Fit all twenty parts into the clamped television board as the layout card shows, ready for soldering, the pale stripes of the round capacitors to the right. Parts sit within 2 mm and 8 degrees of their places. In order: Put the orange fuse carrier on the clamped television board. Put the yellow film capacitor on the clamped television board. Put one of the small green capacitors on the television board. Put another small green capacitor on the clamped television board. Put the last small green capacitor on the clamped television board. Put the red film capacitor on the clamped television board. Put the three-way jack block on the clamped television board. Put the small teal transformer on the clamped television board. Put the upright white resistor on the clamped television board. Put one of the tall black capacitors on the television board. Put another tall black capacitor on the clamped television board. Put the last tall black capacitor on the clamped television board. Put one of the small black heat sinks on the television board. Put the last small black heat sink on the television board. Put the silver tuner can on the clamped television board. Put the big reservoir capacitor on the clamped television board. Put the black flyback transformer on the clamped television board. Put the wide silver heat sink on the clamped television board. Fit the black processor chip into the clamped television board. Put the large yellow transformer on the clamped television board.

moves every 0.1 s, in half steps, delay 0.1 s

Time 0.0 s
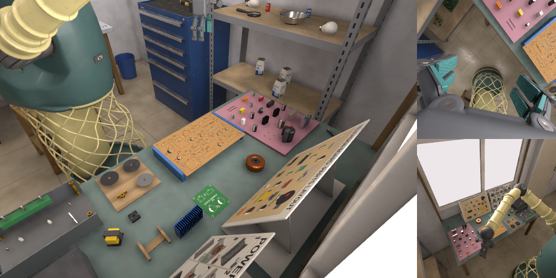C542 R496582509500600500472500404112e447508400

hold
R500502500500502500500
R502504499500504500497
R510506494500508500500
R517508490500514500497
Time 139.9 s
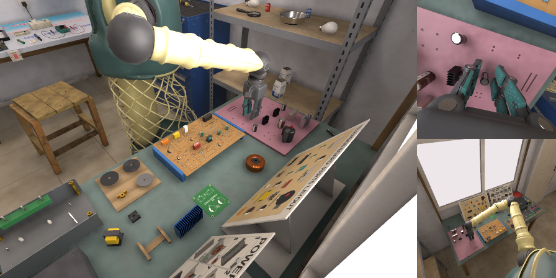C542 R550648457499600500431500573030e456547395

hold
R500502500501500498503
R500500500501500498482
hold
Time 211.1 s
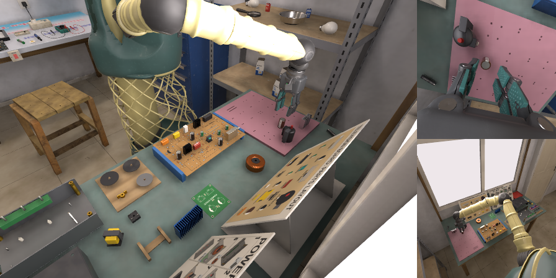C542 R583633445499600499431500573042e478534406

R505532504
R501522502
R499510502
hold
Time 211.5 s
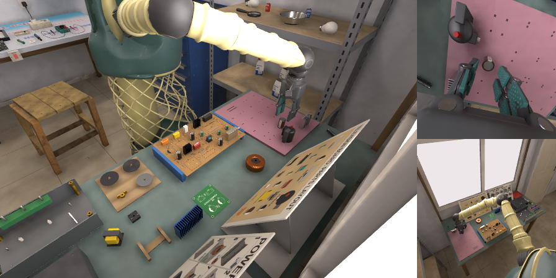C542 R585640446500600499431500573043e481536407

hold
hold
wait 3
R500504500500500500503
R500512500500500500496
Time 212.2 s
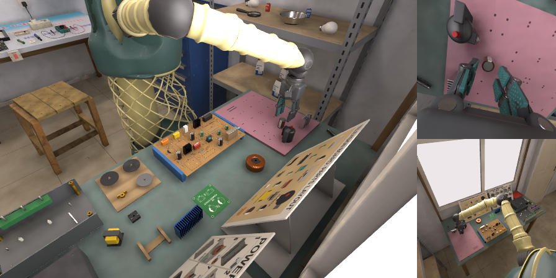C542 R585641446500600499431500573043e481536407

R500520500
R500526500500500500492
R499522502
R499514502
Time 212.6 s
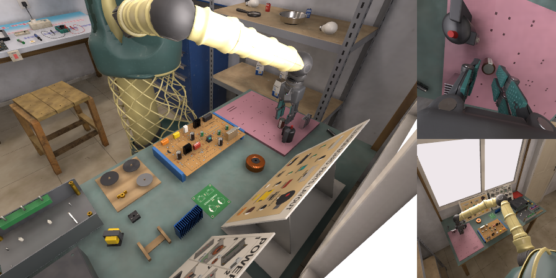C542 R585645446500600500431500573037e482538407

R499506502
hold
hold
R499498502500500500482
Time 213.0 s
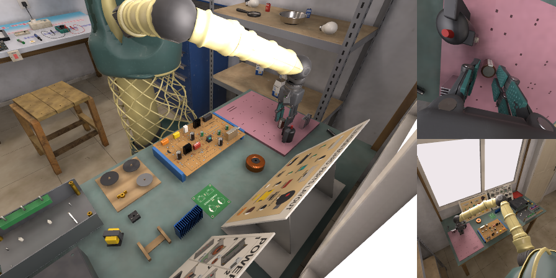C542 R585647446500600500431500573037e482539407

hold
hold
hold
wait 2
R500492500500500500490
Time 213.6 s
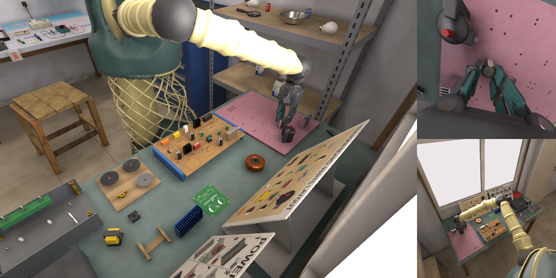C542 R585647446500600500431500573026e482539407

R500482500
R500466500
R499452502
R498440501
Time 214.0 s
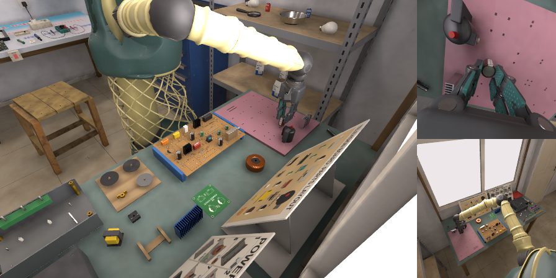C542 R585642446500600500431500573026e481538407

R494432498
R487438496
R475452493
R459472484
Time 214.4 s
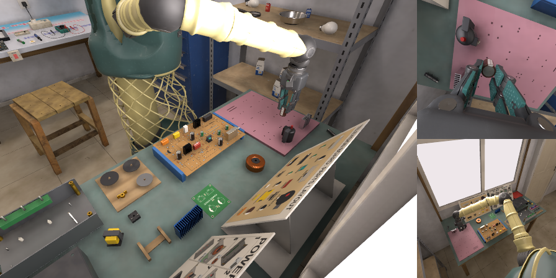C542 R583629445500600500431500573026e476532406

R444484478
R425494473e422516466
R413498469
R408498466
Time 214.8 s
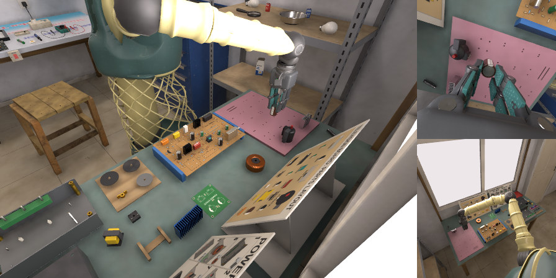C542 R569626440501600500431501573026e463533401

R407496468
R405498467
R403498467
R404500465
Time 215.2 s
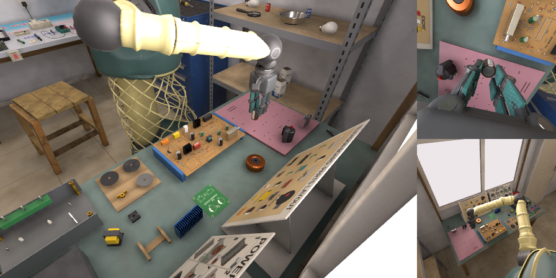C542 R549625432501600500431501573026e441539393

R406500463
R406502463
R406502463
R406500465
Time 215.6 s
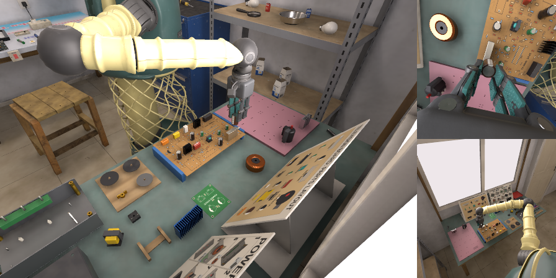C542 R529626424501600500431501573026e417552389

R406500465
R405500467
R403500469
R403502467
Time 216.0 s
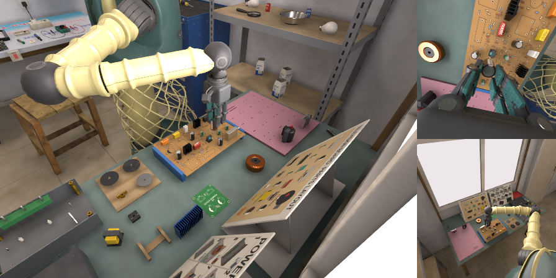C542 R508626417501600500431501573026e393575391

R406500463e414594540
R408500464
R410502465
R418502467e430538543
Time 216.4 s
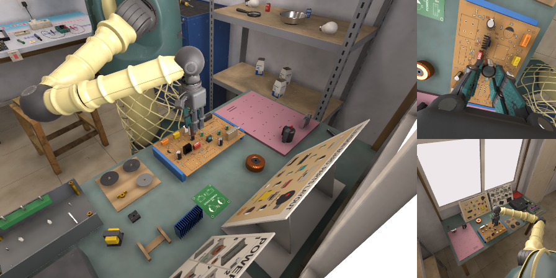C542 R488626409501600500431501573026e373598400

R427502471e432500535
R443504480e441482525
R458510486e453478518
R474514491e467476514
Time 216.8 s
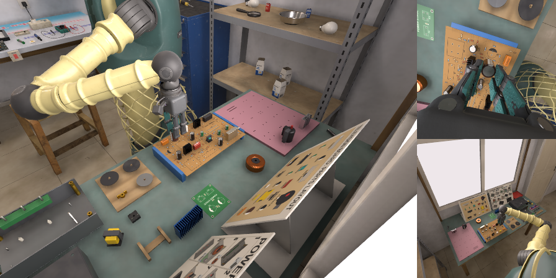C542 R474627404501600500431500573026e359602408

R483520493
R491532495
R497542497
R498534499
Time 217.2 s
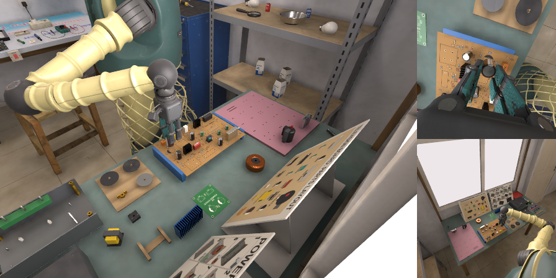C542 R470633402500600500431500573026e353600411

R499520502
R499508502
hold
hold
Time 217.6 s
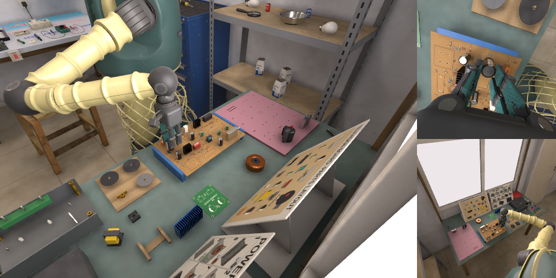C542 R470638402500600500431500573026e352600412

hold
hold
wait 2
R499502502
R499504502
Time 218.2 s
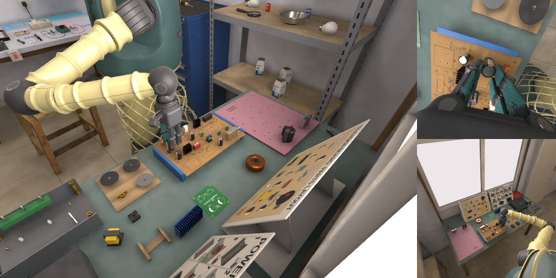C542 R470638402500600500431500573026e352600412

R499506502
R499508502
R499510502
R500510500
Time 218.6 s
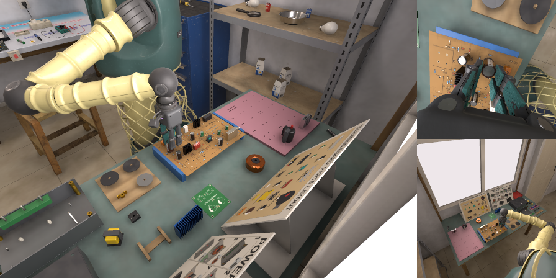C542 R470639402500600499431501573026e352600412

R500512500502500501500
R500514500
hold
hold
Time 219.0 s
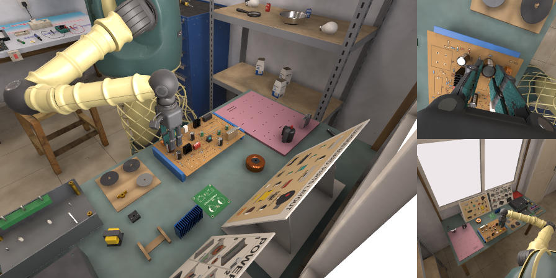C542 R470640402500600500431500573026e352600412

R499506502
R499504502500500500515
R499504502502500501509
hold
hold
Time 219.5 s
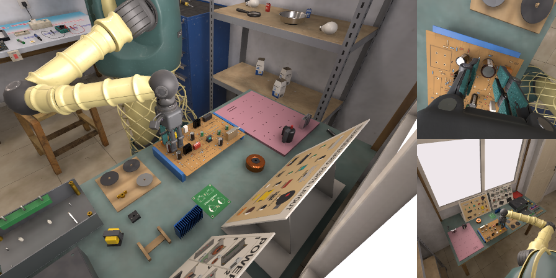C542 R470641402499600500431500573035e351600412

hold
hold
R500490500
R500480500
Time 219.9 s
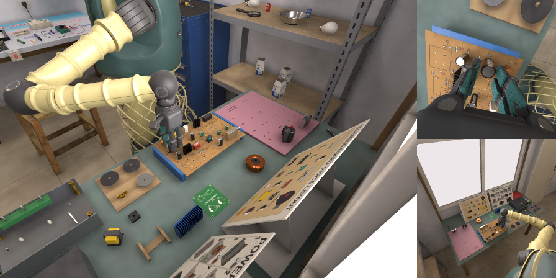C542 R470640402499600500431499573035e352600412

R502476501
R501476502
R497478503
R494480507500500500484
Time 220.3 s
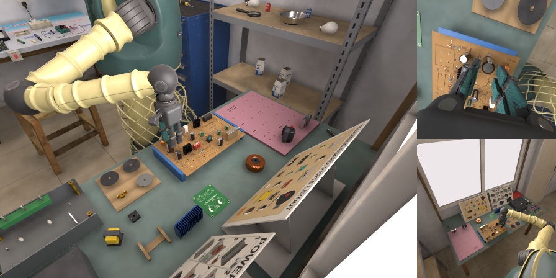C542 R470635402500600500431499573035e352600411

R482488514
R469496522500500500466e468494518
R461500527e459478522
R464502525e459474522
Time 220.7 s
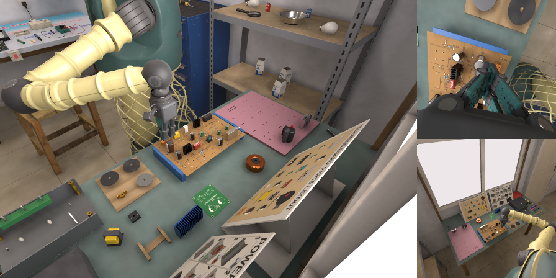C542 R465634405500600500431500573000e348600414

R476514518
R486528513
R495534505
R499532502
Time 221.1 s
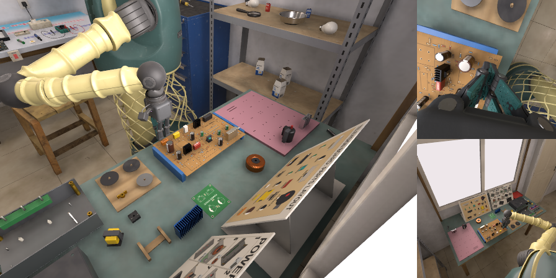C542 R461638409500600500431500573000e342597418

R501522502
R502514501
R500508500
R499510502
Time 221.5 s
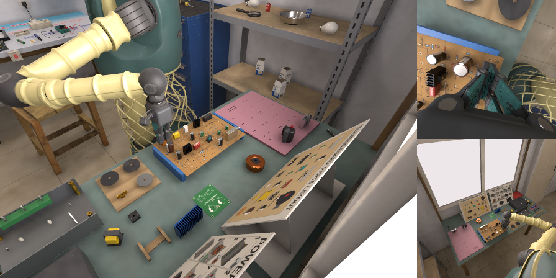C542 R461642409500600500431500573000e341597418

hold
hold
R499502502
R499490502
R499474502
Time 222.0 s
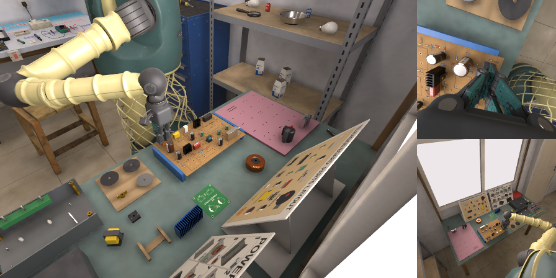C542 R461642409500600500431500573000e341597418

R500460500
R504464495
R510474488
R518488474
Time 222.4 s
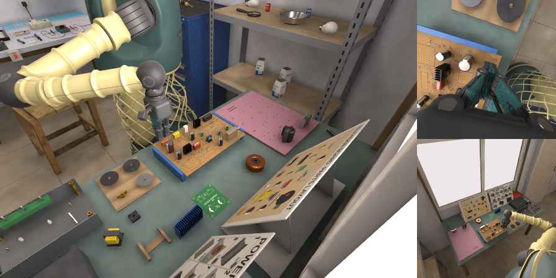C542 R461635409500600500431500573000e342597418

R527496462
R535500448
R540500438
R537500442
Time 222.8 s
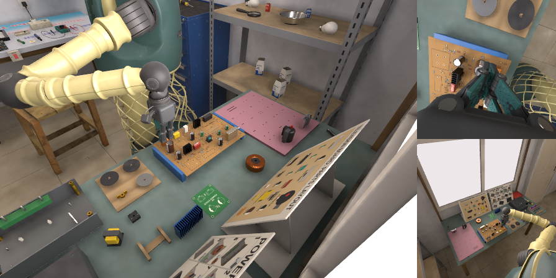C542 R466634400500600501431499573000e348594413

R530500450
R522502465
R517508478
R509516490
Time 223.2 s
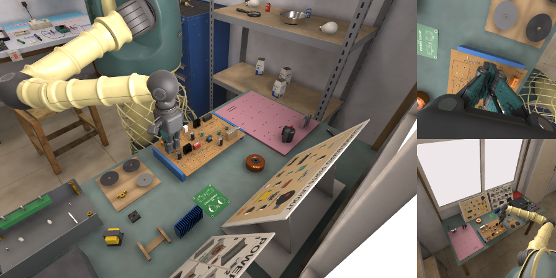C542 R473635389499600501431499573000e355591408

R502520499
R501516502498500499500
R501510502
R499508504
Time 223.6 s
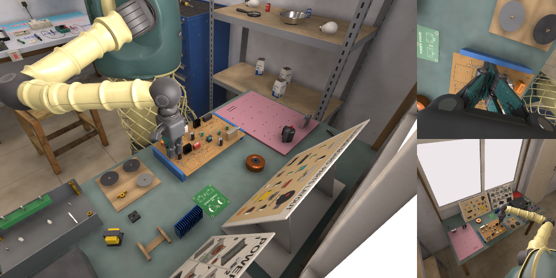C542 R474638387500600501431499573000e356591407

R499512502
R499512502
hold
hold
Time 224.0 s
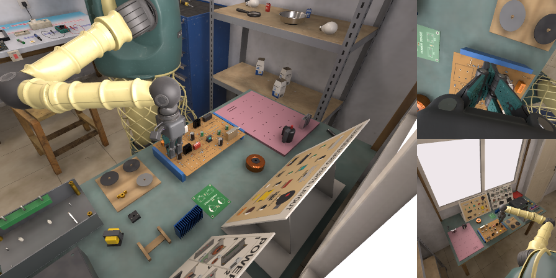C542 R474638388500600500431501573000e355591407

R500504500
R501496502
R506488508
R511482513
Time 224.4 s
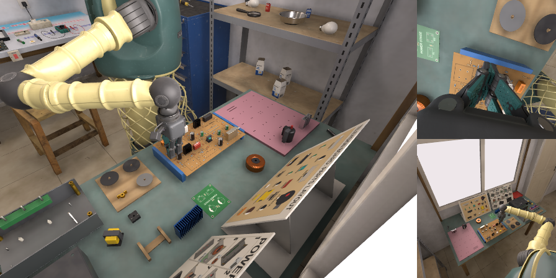C542 R474638388500600500431500573000e356591407

R522486525
R532494534
R535498537
R532500534
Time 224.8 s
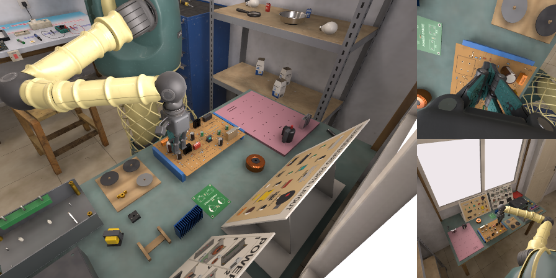C542 R478636392500600500431500573000e359589405

R520504524
R511506513
R502508507
R499508502
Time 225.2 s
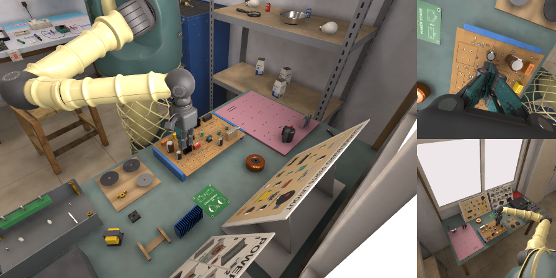C542 R483637397500600500431500573000e363587402

R500510500
R501514498
hold
hold
R500506500
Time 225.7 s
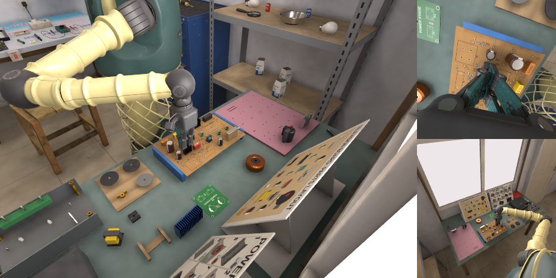C542 R483637397500600500431500573000e363587402

R502500501
R507494506
R515490513
R527492522
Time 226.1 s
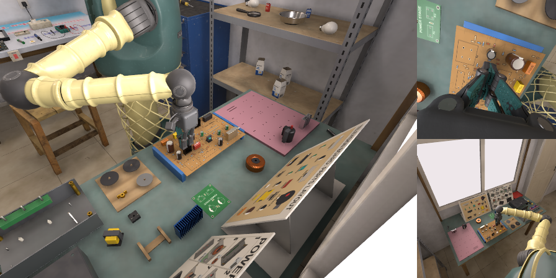C542 R484637398500600500431500573000e364587402

R536496529
R538498529
R536498527
R526506520
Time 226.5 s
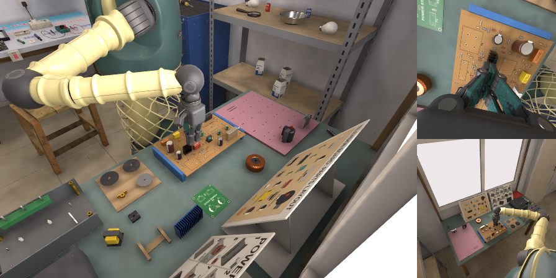C542 R490636402500600500431500573000e370584399

R515514513
R505520505
R500518500
R500514500
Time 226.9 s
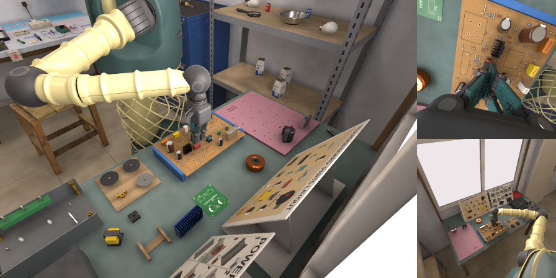C542 R494639405499600500431500573000e374582397

R501508502
R501506504
R501510504
hold
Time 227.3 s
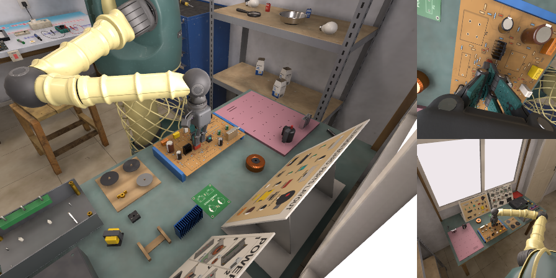C542 R494641405500600500431500573000e374582397

hold
R501502502
R499492502
R499480504
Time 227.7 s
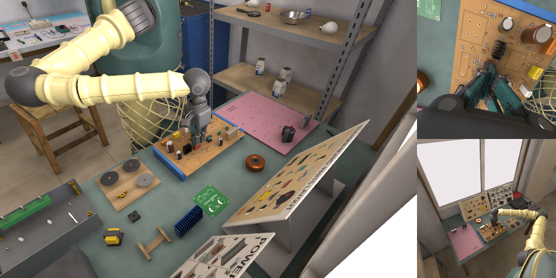C542 R494641405500600500431500573000e374582397

R496472507
R492480521
R488490536
R483498547
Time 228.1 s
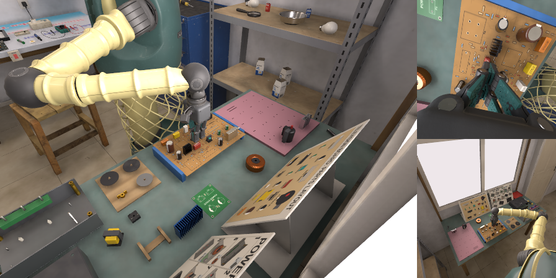C542 R493636407500600500431500573000e373583397

R482502549
R485504537
R493504525
R496508513
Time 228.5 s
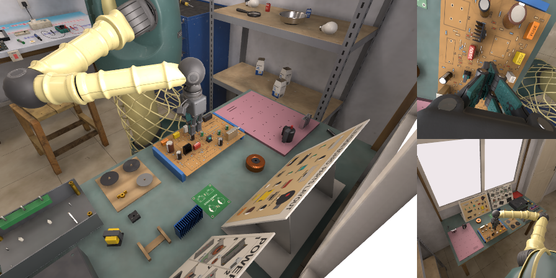C542 R490637416500600500431500573000e371584398

R498510506
R499510502
R501508502
hold
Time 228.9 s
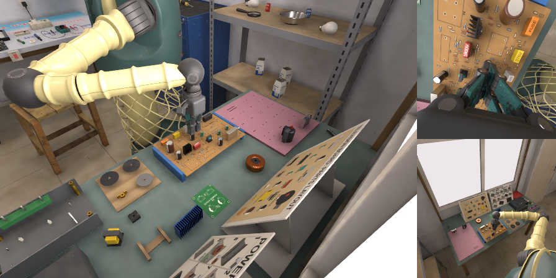C542 R489638418500600500431500573000e371584399

hold
R499500502
R499492502
R499484502
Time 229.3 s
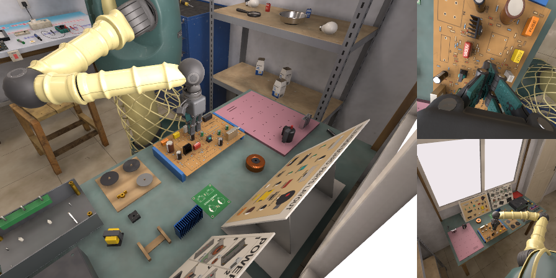C542 R489638418500600500431500573000e371584398

R501478502
R508476502
R513476499500498500514
R521484500500492500507
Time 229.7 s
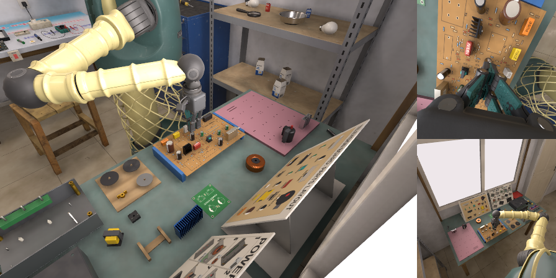C542 R490634418500600500431500573000e371584398

R529490502500484500509
R545496502500478500500
R558498502500472500510
R568500502500468500500
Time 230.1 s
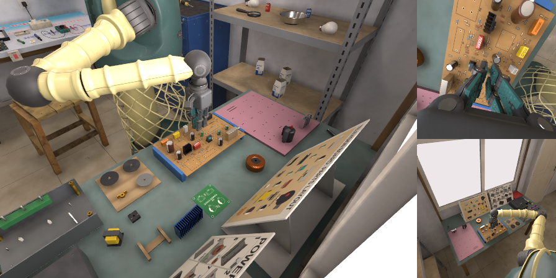C542 R496632418500600500424500565008e378580395

R572498501500466500505
R574498502498466499500
R576498503498466499505
R576498503501466498500
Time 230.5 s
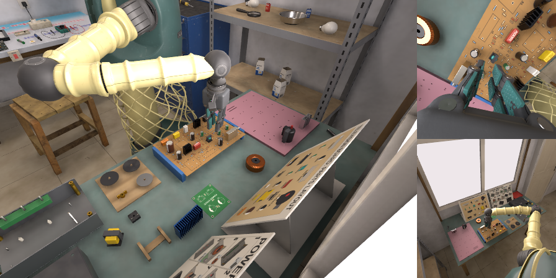C542 R512632418499600500410499544021e395571390

R574498502501466498505
R570498503501466498500
R570498503500466500505
R572498501498466499500
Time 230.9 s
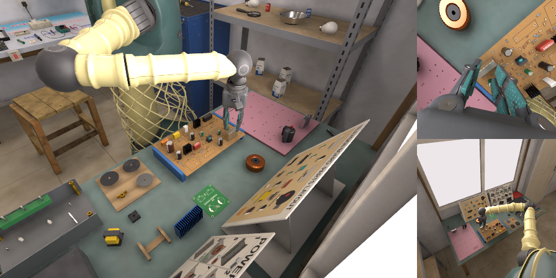C542 R528632418499600500402499520032e412563388

R575498500499466498505e574478502
R574500502501466498500
R572502503501466498506
R572500503499466498500
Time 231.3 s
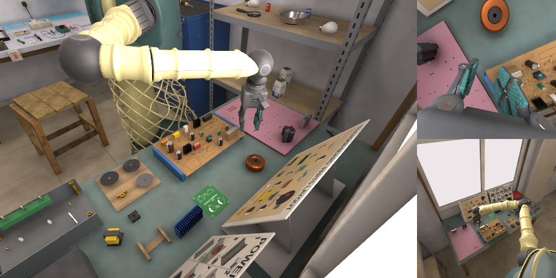C542 R543632418499600500400499494043e429557389

R570496501498466499504
R572496501500466500500
R574500502501466498506
R574500502499466498500
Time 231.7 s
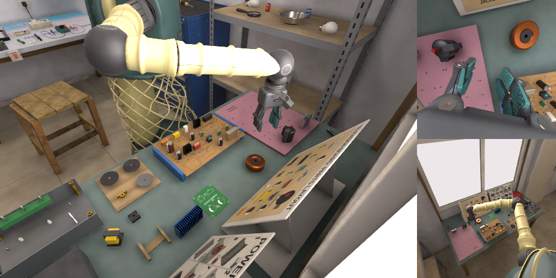C542 R559632419499600500405499469054e445552391

R570498501499466498504
R568498502500468500500
R563500503500470500503e561502519
R553502504499474498500
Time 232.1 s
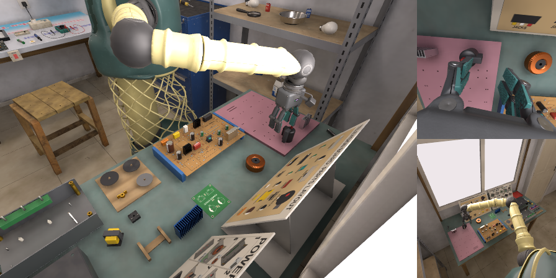C542 R575632419499600500416500446066e460550395

R539502503499478498500
R529502502499486498500
R520504502500492500500
R512510501500496500500
